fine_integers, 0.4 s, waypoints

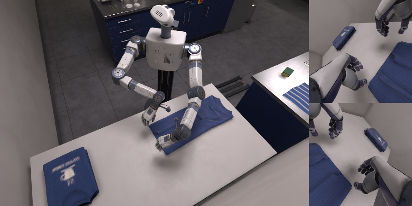R 583 11 108, 0 0 -100, 87 -50 0, 34, tips 15 22 125, 21 71 126, 4 71 125, -12 71 121, -27 73 109. L 725 139 111, 0 0 -100, -34 94 0, 33, tips 15 -23 125, 21 -71 125, 4 -71 125, -13 -72 122, -28 -73 109. Base. Camera 1158 185 1183, -57 -14 -81, -24 97 0
58321,1103,10751,27196,15669,-59,3390,1495,2248,12452,2120,7142,12581,399,7135,12514,-1237,7149,12140,-2747,7332,10932,72532,13947,11056,-5448,30913,-36,3336,1493,-2264,12488,2077,-7111,12537,398,-7089,12504,-1291,-7151,12151,-2777,-7336,10926,0,0,0

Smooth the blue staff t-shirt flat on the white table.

58379,2173,1841,27202,15664,-56,3368,1510,2270,12382,2121,7136,12583,399,7063,12513,-1234,7162,12137,-2745,7355,10932,72074,14654,1880,-5938,30847,-41,3378,1495,-2267,12491,2074,-7119,12536,396,-7064,12505,-1288,-7164,12147,-2768,-7374,10926,0,1,7
